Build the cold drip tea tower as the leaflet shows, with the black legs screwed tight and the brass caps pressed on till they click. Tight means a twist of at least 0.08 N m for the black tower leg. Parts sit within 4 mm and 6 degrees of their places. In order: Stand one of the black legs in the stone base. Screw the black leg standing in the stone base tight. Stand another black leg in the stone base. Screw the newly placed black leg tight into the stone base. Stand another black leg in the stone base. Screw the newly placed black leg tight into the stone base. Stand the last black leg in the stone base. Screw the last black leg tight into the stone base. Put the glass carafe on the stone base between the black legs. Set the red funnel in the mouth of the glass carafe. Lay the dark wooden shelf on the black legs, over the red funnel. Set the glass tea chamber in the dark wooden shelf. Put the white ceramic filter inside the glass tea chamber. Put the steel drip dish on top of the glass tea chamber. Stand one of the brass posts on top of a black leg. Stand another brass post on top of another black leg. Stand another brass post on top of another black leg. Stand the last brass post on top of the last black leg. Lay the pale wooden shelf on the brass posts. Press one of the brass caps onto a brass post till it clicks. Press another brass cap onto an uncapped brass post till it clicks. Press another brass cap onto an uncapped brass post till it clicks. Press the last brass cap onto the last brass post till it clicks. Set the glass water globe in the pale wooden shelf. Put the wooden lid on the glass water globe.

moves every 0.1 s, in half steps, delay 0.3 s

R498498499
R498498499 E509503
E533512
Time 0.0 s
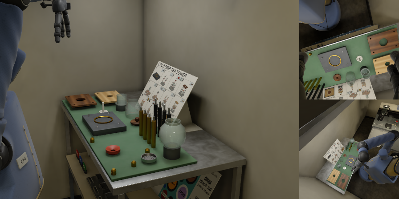C518 R397554654500600500496500600152t500408677i515590678m485590678e388506535

E566524
E599536
E622544
E632548
E626546
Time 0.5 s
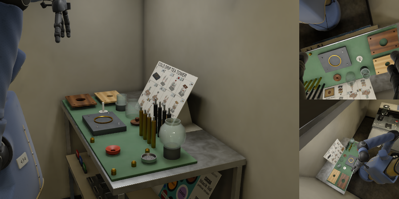C518 R398554654500600500496500600152t500408677i515590678m485590678e389506535

E605538
E571525
hold
hold
hold
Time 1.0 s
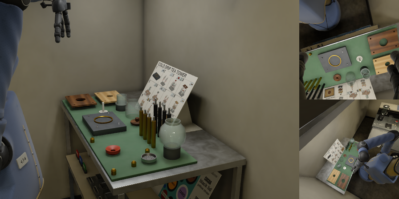C518 R398554654500600500496500600152t500408677i515590678m485590678e389506535

hold
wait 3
R498496500
R498490500e500492500
R498482498e498482500
R496474498e498472500
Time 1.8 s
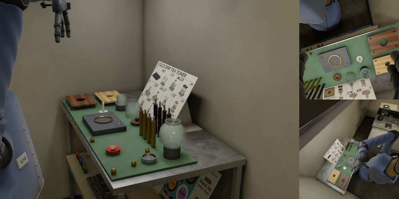C518 R398554654500600500496500600152t500408677i515590678m485590678e389506535

R496466500e500466500
R498458500e502462500
R498452500e506460500
R498446498e512460500
R498448498e508460500
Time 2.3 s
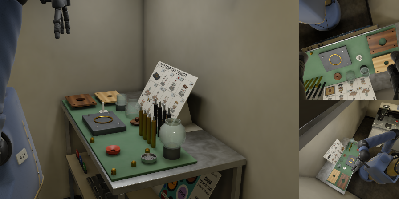C518 R397547654500600500495500600152t500408677i515590678m485590678e389498535

R496456500e502460500
R496458500e500460502
R496458500e500458502
R498456498e500458500
R498458498e500458500
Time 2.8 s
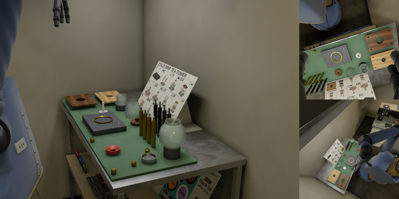C518 R398534654500600500496500600152t500408677i515590678m485590678e390487535

R498458500e500458500
R498456500e502458502
R496456500e500458500
R496458498e498458500
R496458498e500460500
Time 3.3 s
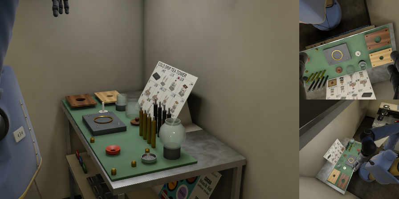C518 R398523654500600500496500600152t500408677i515590678m485590678e390475535

R498458500e502460500
R498458500e502460502
R498456500e502458500
R498454498e502458500
R496458498e500458500
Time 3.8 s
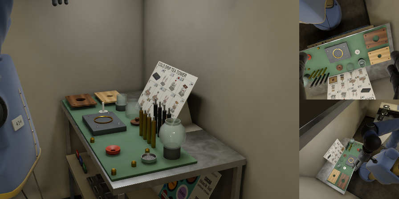C518 R398512654500600500496500600152t500408677i515590678m485590678e390464535

R496458498e498458500
R496458500e500460500
R498458500e502460500
R498460500e500460502
R498458498e500458500
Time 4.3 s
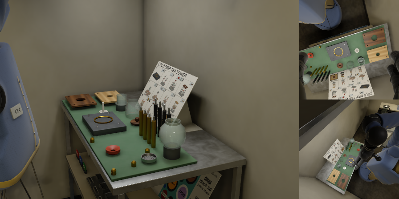C518 R397500654500600500496500600152t500408677i515590678m485590678e390453535

R496454498e502458500
R496454498e502458500
R498456500e500458502
R498460500e498458502
R496464500e496458500
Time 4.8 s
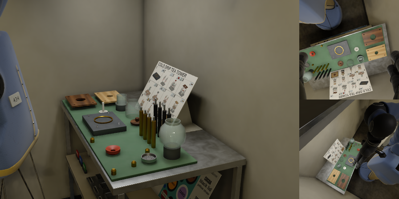C518 R398489654500600500496500600152t500408677i515590678m485590678e390441535

R496470498e490460500
R496478498e494470500
R498486498e500486502
hold
hold
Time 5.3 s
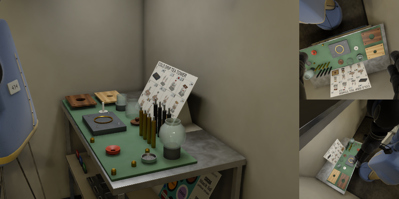C518 R397480654500600500496500600152t500408677i515590678m485590678e388431535

hold
hold
hold
R498498500500502500500
R500498498500506502500
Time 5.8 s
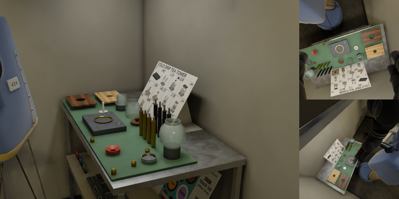C518 R398479654500600500496500600152t500408677i515590678m485590678e388430535

R502498496500510504500
R506498494502518506500
R510498494502526508500
R514498492502532510500
R518500490502538512500
R524500489502546514500
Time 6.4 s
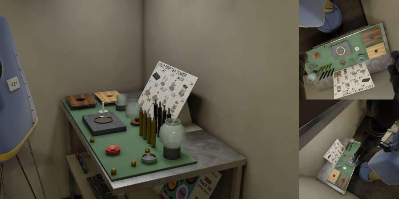C518 R399479653496600501506499600152t500408677i515590678m485590678e391430533

R530502489500552514500
R536504489500556516500
R542504487500562518500
R550508487501568520500
R560512484501572520500
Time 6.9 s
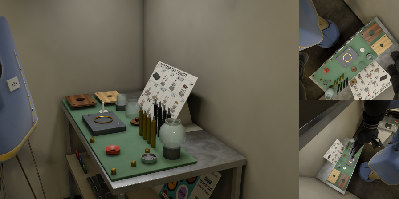C518 R406480651485599505547502588152t500408677i515590678m485590678e398429525

R568516482499576522500e534498437
R575522478495580522500e540502433
R583528472495584522500e540504435
R591534468493588522500
R597540461491590524500
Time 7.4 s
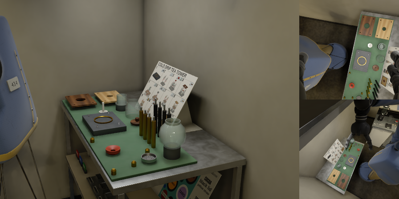C518 R423483647473595518590518540152t500408677i515590678m485590678e409429510

R603550455491590524500
R607558447489590522500e540512431
R496500506500500500500
hold
hold
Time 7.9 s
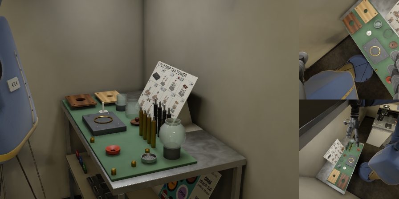C518 R444492638471590531589538474152t500408677i515590678m485590678e417431497

R498498502
hold
E499499
E488487
E467463
E439431
E411399
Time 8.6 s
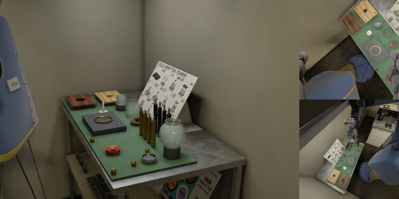C518 R444492639471590531589538474152t500408677i515590678m485590678e418431497

E388372
E372355
E366347
E369351
E381365
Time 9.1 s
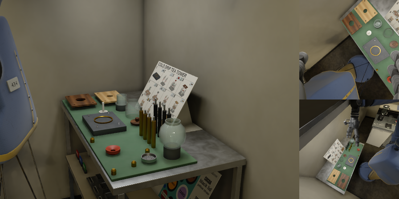C518 R444492639471590531589538474152t500408677i515590678m485590678e418431497

E402389
E430421
E460455
hold
hold
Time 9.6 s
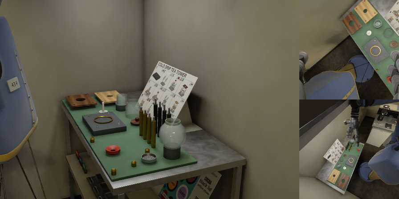C518 R444492639471590531589538474152t500408677i515590678m485590678e418431497

hold
hold
hold
hold
B498499500
B489496500
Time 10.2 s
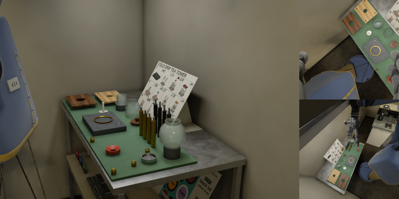C518 R444492639471590531589538474152t500408677i515590678m485590678e418431497

B475490500
B462485500
B455483500
B455483500
B463486500
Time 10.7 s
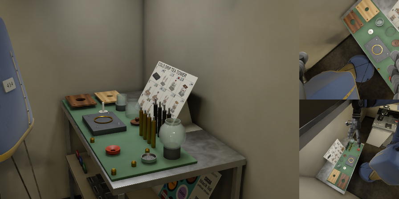C518 R435493635470590531589538474152t500408677i515590678m485590678e408431492

B477491500
hold
hold
hold
hold
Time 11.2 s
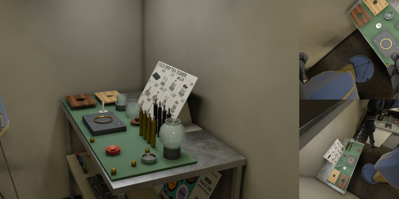C518 R418492628471591531589537474152t500408677i515590678m485590678e393432486

hold
hold
hold
hold
hold
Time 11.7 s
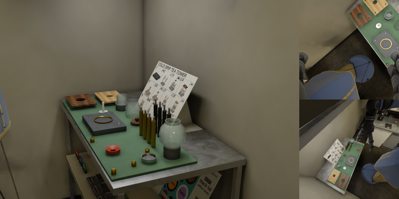C518 R418492628471590531589538474152t500408677i515590678m485590678e392431485

hold
hold
R500500500499504502500
R512506496498512504500
R526514489496522505500
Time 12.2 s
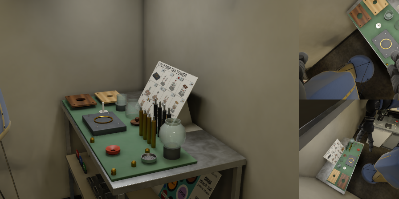C518 R419492628471590531589538474152t500408677i515590678m485590678e393431486

R537522483494532508500
R547530474493542512500
R559536466492552514500e528512459
R570544457489558515500e530514454
R577554445487564516500e531516452
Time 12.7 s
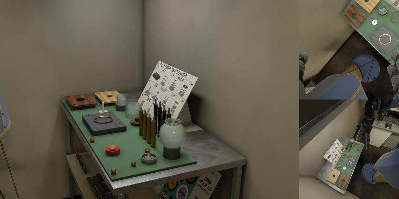C518 R427497624472590534577543452152t500408677i515590678m485590678e396433481

R583564435485572515500e528516447
R588574422484578517500e530520443
R589582409482580518500e530522443
R586590397478582517500e530524443
R580596386477582514500e528524442
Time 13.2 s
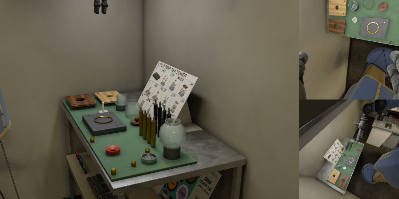C518 R450514607480590540524544413152t500408677i515590678m485590678e405438466

R573600376475582513500e525526443
R563600368473580513500e525528445
R551596365474576511500e523528449
R539592363473572508500e520528452
R529584367472566506500e518526457
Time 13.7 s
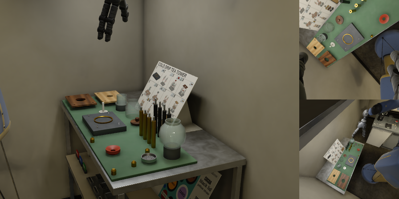C518 R472540574492594532450524417152t500408677i515590678m485590678e414446448

R519576376472558504500e517526464
R511566385474552505500e515522469
R503556398477544503500e513520475
R498544415480536501500e512516481
R497532434483528499500e509512489
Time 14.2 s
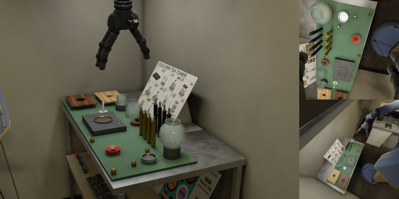C518 R480563538499599513410505457152t500408677i515590678m485590678e419455434

R496520453485520500500e509510495
R495512474491510501500e506506500
R497504492496504500500e503502503
R497498501e504500506
hold
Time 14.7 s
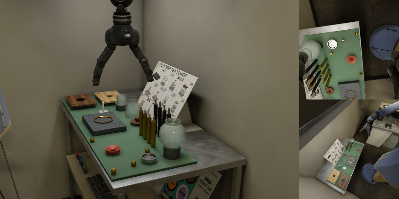C518 R480572521500600501402500480152t500408677i515590678m485590678e421458429

hold
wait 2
R497496503
R496494505
hold
hold
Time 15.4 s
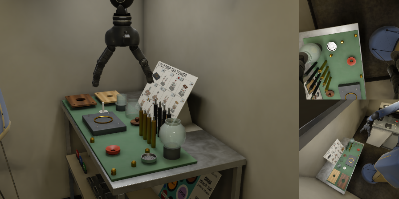C518 R480572521499600500402500480152t500408677i515590678m485590678e421458430

hold
B499502501
B497508503
B494518507
B491529512
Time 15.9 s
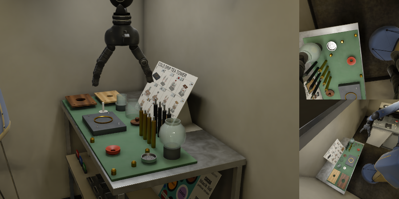C518 R479571522499600501402500480152t500408677i515590678m485590678e421457430

B488539516
B485548519
B482554522
B480559524
R496498498 B480562525
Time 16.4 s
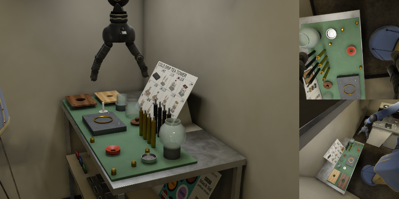C518 R473571547499600500403500475152t500408677i515590678m485590678e420457453

B480563526
B480562525
B481558523
B483552521
B485545519
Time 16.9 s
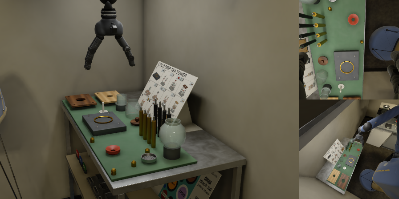C518 R459571593499600500406500466152t500408677i515590678m485590678e414457494

B488536515
B491527511
B495516506
hold
hold
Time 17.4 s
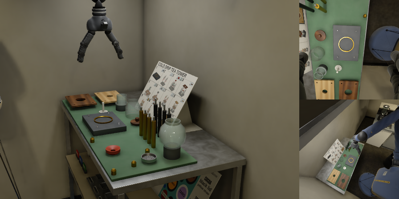C518 R446571624500600500408500461152t500408677i515590678m485590678e408458521

hold
hold
hold
hold
hold
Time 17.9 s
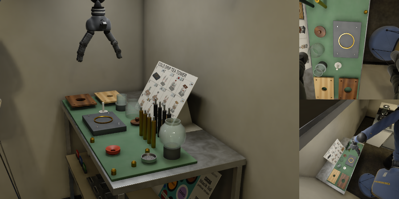C518 R445572625499600500408500460152t500408677i515590678m485590678e407458523

hold
hold
hold
E499505
E491523
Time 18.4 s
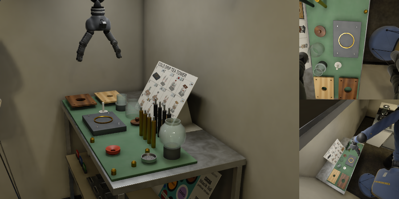C518 R445571625499600500408500460152t500408677i515590678m485590678e407458523

E480553
E466587
E455616
E447636
E445643
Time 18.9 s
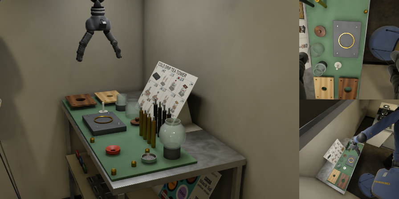C518 R445571625499600500408500460152t500408677i515590678m485590678e407458523

E448636
E455617
E466587
E480551
hold
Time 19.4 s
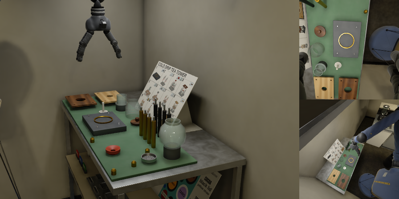C518 R445571625499600500408500460152t500408677i515590678m485590678e407458523

hold
hold
hold
hold
hold
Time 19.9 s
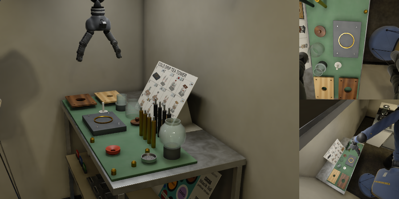C518 R445571625499600500408500460152t500408677i515590678m485590678e407458523

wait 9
R504500501t500501500i500499500m500499500
R513502498t500505502i500496501m500496501
R523504494t500503500i500497500m500497500
R532504494t500505502i500496501m500496501
R540506491t500513504i500490503m500490503
R549510489t500505499i500495499m500495499
R560514485t500506498i500491499m500492499e517512507
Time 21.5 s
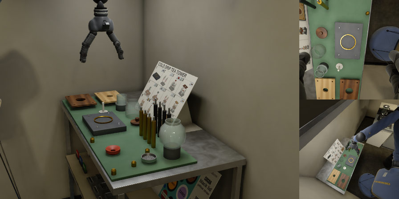C518 R451573624499600500408499460152t500412678i515586679m485586679e409459524

R568514484t500503497i500494498m500494498e521516510
R572514483t500506498i500491499m500491499e538538501
R577516482t500507499i500490499m500490499e543546500
R579518482t500508500i500489500m500489500
R576516484t500507500i500489500m500489500
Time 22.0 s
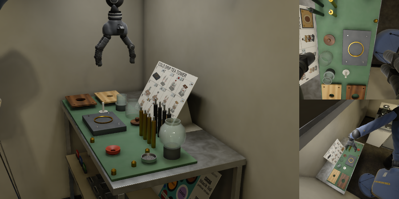C518 R468577620499600500408499460128t500423677i515574679m485574679e415464525

R576516484t500507500i500489500m500489500
R576518484t500507500m500493500
R574524483t500508500i500489500m500489500
R570530484t500508500m500492500
R560540485t500509500i500488500m500488500e536542515
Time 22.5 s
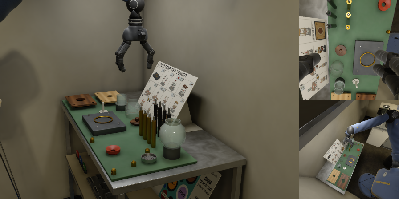C518 R490582614498600500408499460101t500434677i515557678m485558678e422471529

R549546489t500509500i500492500m500488500e537546507
R534550492t500509500i500495500m500490500e542558495
R521550496t500509500i500495500m500495500e538558493
R513546498t500511500i500495500m500495500e527544497
R506538499t500512500i500495500m500495500e518530499
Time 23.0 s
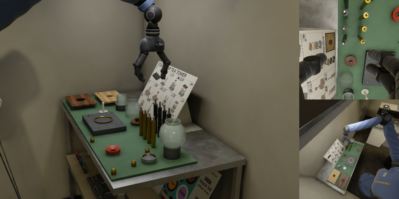C518 R506594610499600500408499460073t500448677i515545678m485542678e431482532

R502530500t500511500i500495500m500495500e514524499
R500522502t500505500i500495500m500495500e512520500
R498516502t500505500i500495500e510516502
R498510502t500503499i500498499e508514501
R498504502t500510498i500494499m500494499
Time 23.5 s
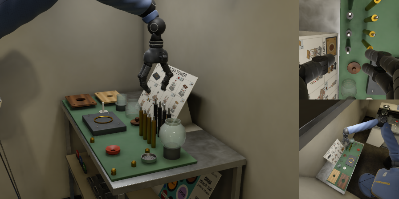C518 R508605610499600500408499460052t500463677i515538678m485536678e436489531

Rt500501500i500498500m500499500
hold
hold
R498502502
R500510502t500501500m500499500
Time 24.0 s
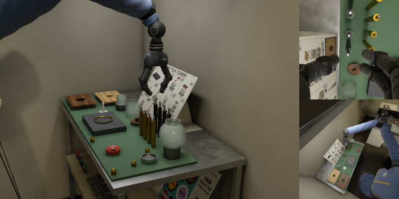C518 R508607610499600500408500460043t500467676i515533678m485532678e436490530

R500520502t500501500i500498500
R499526504t500503500i500496500m500497500
R499534504500498498500t500506499i500496499m500496499
R501540504t500503500i500497500m500497500e520538500
R500540502t500504499i500497499m500497499e522540500
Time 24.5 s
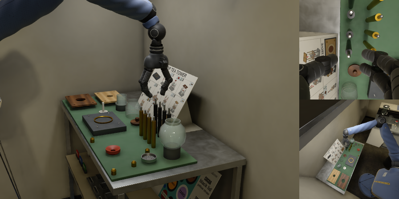C518 R509611610499600500408499460042t500467677i515532678m485531678e438493531

R498538502498500500500t500509497i500492498m500492498e518534501
R498530502t500501500i500500501m500499500e513526505
R498522502t500505499i500496500m500496500e509520504
R498514502t500497502i500500501m500501501
R498508502t500503500i500497500m500498500
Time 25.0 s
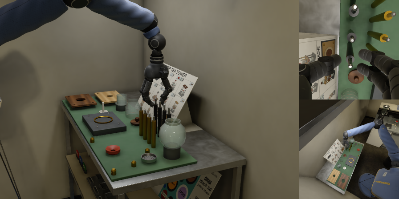C518 R509622610500600499409500459026t500476675i515525677m485524677e441500530

R498504502t500497502i500500501m500501501
Rt500498501
hold
hold
Rt500505500i500494500m500495500
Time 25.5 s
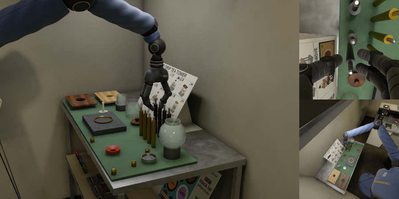C518 R510625610500600499409500459029t500474677i515525678m485525678e442502531

hold
Rt500505500i500494500m500495500
Rt500505500i500494500m500495500
Rt500505500i500494500m500495500
Rt500505500i500494500m500495500
Rt500505500i500494500m500495500
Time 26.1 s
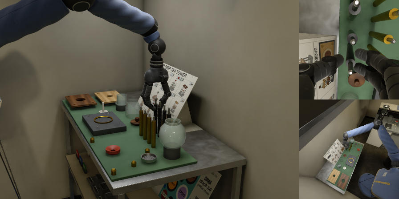C518 R510625610500600499409500459017t500479677i515519678m485520678e442502531

Rt500505500i500494500m500495500
Rt500501500i500494500m500499500
Rt500503498i500497498m500497498
Rt500509496i500494497m500493497
Rt500512495i500494496m500492497
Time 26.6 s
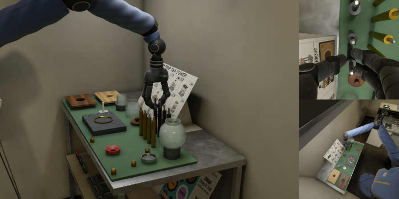C518 R510625610500600499409500459006t500484677i515512679m485515679e442502531

hold
Rt500510496i500494497m500492497
Rm500491497
Ri500494498
hold
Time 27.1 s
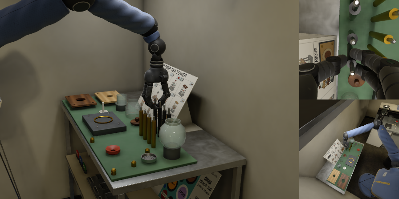C518 R509625610500600499409500459004t500486676i515510678m485514678e442502531

R498492502t500510496i500493498
R496482501m500490496
R496470501t500511495i500493497
R498460502
R498452502t500512495i500493497m500489496
R498442500t500513495i500493497
R493434503
